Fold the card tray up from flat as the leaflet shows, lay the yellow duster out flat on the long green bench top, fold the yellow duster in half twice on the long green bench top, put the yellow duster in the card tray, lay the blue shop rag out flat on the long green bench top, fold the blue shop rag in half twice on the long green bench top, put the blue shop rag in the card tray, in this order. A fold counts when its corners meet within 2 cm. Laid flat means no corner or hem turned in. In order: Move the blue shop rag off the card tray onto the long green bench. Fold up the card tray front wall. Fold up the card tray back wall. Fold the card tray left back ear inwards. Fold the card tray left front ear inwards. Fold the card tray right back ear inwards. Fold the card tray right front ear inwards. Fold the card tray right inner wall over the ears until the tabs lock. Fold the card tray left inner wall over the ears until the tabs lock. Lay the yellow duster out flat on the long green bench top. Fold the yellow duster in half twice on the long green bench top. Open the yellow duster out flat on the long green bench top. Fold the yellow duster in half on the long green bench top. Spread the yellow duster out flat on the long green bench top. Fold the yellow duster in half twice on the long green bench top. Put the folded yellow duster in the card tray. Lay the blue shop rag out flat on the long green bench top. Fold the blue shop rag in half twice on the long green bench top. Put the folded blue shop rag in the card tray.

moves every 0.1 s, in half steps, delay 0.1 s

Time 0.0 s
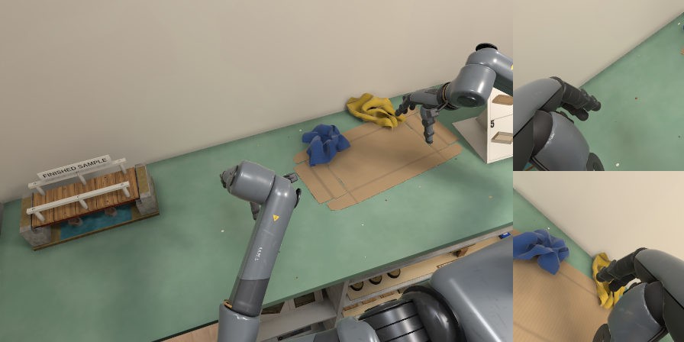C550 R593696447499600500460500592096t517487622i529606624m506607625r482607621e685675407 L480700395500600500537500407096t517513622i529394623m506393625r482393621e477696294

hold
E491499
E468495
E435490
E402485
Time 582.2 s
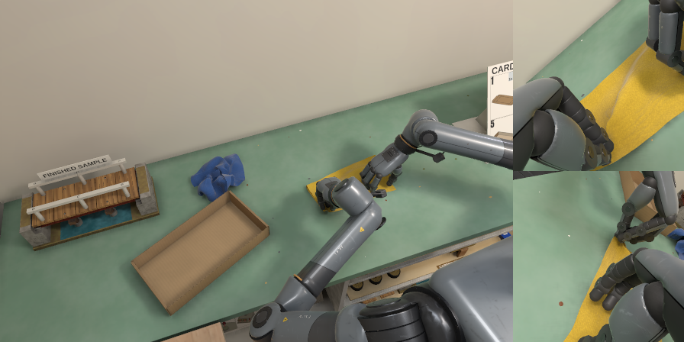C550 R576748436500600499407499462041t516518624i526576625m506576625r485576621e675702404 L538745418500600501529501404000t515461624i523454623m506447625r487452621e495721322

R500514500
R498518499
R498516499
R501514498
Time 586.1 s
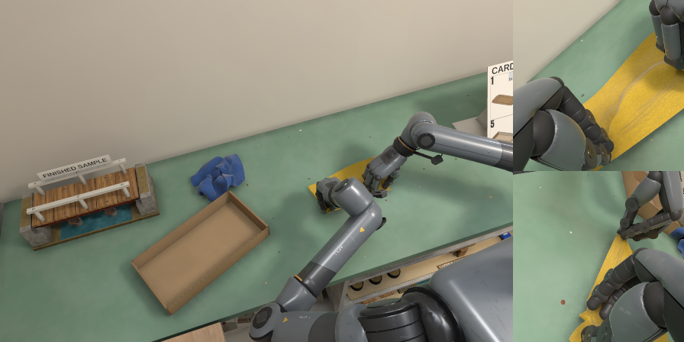C550 R576750436500600499407500462016t516530624i525563625m506562625r486558621e675703404 L538745418500600501529501404000t515461624i523454623m506447625r487452621e495721322

Rt500505500m500495500r500495500
Rt500505500i499494499m500495500r500495500
Rt500506500i500498499m500495500r500495500
Rt500506500i500498499m500495500r500495500
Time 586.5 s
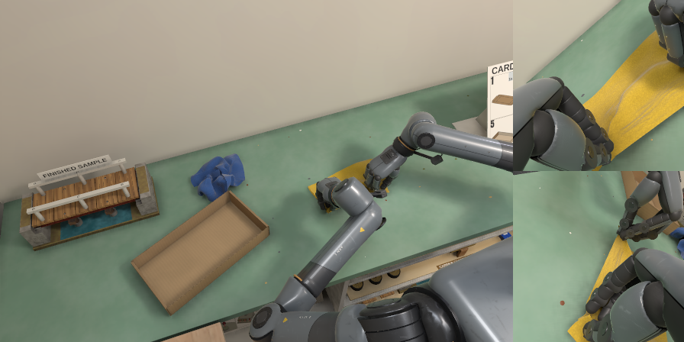C550 R576750436500600499407500462005t516535624i525559626m506556625r487552621e675703404 L538745418500600501529501404000t515461624i523454623m506447625r487452621e495721322

Rt500506500m500494500
Rt500507499m500496499
Rt500508499m500499499
Rt501508498i500496499m500496499
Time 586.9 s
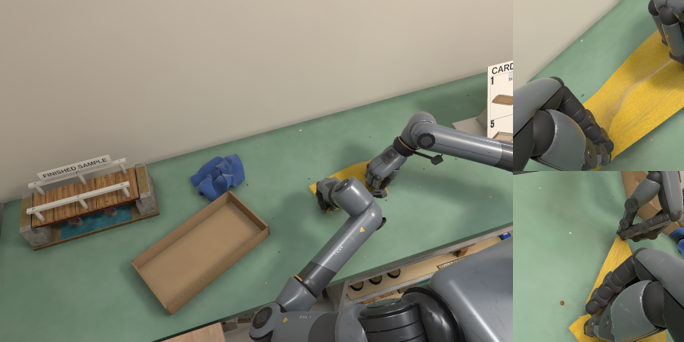C550 R576750436500600500407500462001t516539625i524558625m506553626r487548621e675703404 L538745418500600501529501404000t515461624i523454623m506447625r487452621e495721322

Rt501513496i499492498m500494498
Rt502518493i499489496m500492497
Rt502519492i499489496m500491496
R504504502 L498498504
R504494506t502519493 L498488510502498501500
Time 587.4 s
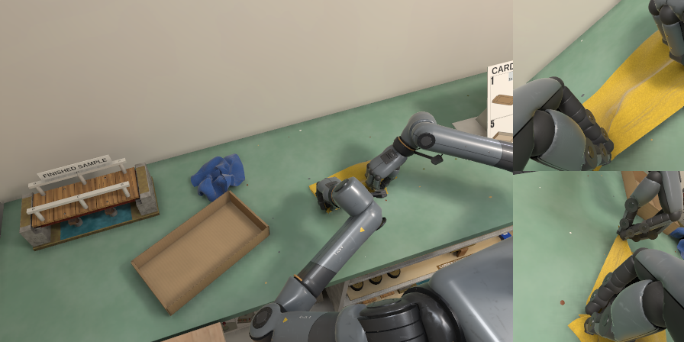C550 R576750436500600500407500462000t517540624i524556625m506554626r487548621e675703404 L538745418500600501529501404000t515461624i523454623m506447625r487452621e495721322

R502480512500502500500 L498476516502496501500
R500462515500504500500 L496466524502494501500
R499452519500504500500m500496498 L495460528502494501500
R496450524500504500500 L492458529502496501500
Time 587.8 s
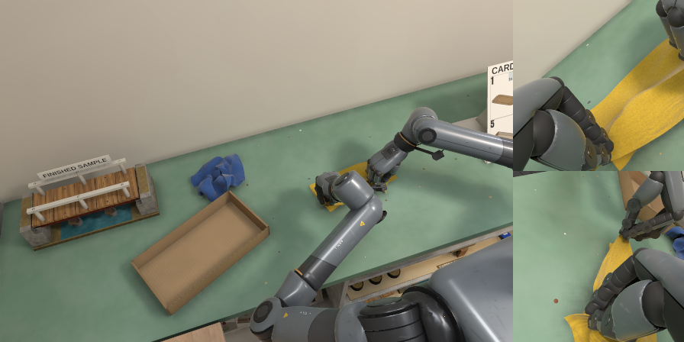C550 R576746438500600499407500463000t515546623i524555625m506549624r487548621e675701405 L537740421499600502532502405000t515461624i523454623m506447625r487452621e496720326

R491452527498506499500 L490460528
R488454530498508499500 L487460531500498500500
R487456531500508500500 L487460531
R487458531500508500500 L487458531
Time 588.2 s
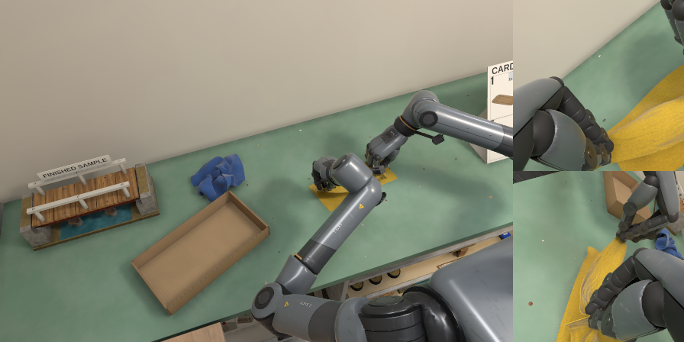C550 R575735444501600499405500468000t515546623i524555625m506549624r487548621e672697409 L535731428499600503534503406000t515461624i523454623m506447625r487452621e497717333

R487458531500508500500 L488458530
R487458531500508500500 L488460530
R488458530503508499500 L489460528
R488456530502508501500 L489458528e497472529
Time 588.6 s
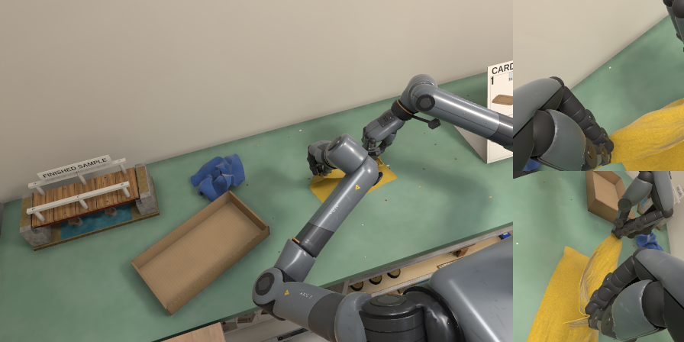C550 R572726451501600498404500473000t515546623i524555625m506549624r487548621e667693412 L533723434499600503534503406000t515461624i523454623m506447625r487452621e497713340

R489456528500508500500 L491456527
R489456528500510500500 L489454526
R487454527500510500500 L490454524
R488454523500510500500 L491454522
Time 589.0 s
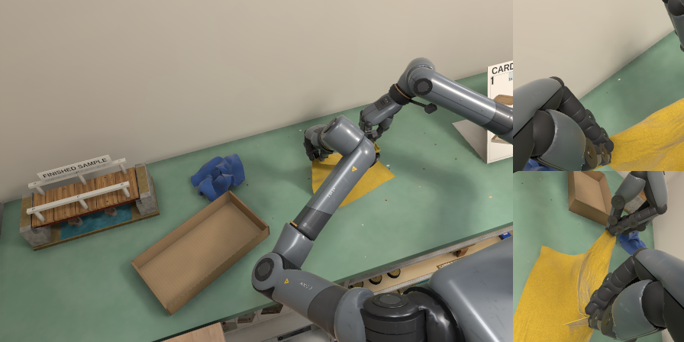C550 R569716457501600499402500480000t515546623i524555625m506549624r487548621e663689415 L530713440499600503534503406000t515461624i523454623m506447625r487452621e497707347

R489454521500510500500 L491456522
R490452524502512501500 L491456522
R491450527502512501500 L491454522
R490450524500510500500 L491454522
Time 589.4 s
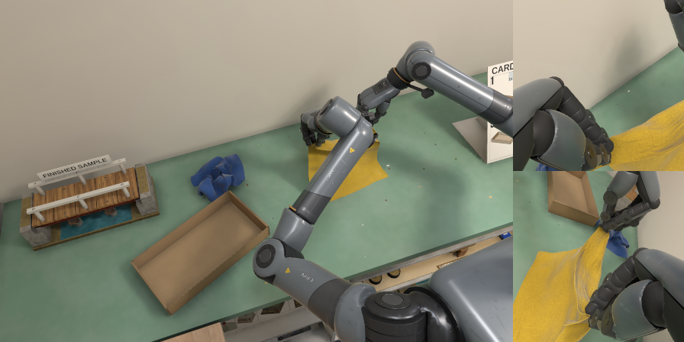C550 R567706463500600499401500487000t515546622i524555625m506549624r487548621e658684417 L528704445499600503534503406000t515461624i523454623m506447625r487452621e498701352

R492450520500510500500 L491454522
R492450518500512500500e486466507 L492452518
R493450517500512500500 L494452515
R494454515502510501500 L495456513
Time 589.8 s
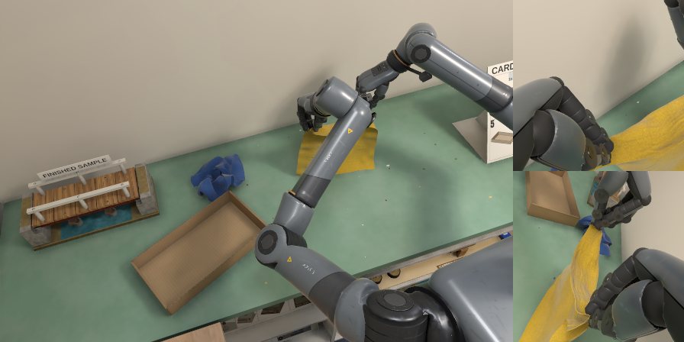C550 R565696468500600498400500496000t515547622i524555625m506549624r487548621e654678419 L526694450499600502534503406000t515461624i523454623m506447625r487452621e500694357

R495462513502508501500 L495464511
R495470511500506500500 L496472509
R495480507500504500500 L497480507
hold
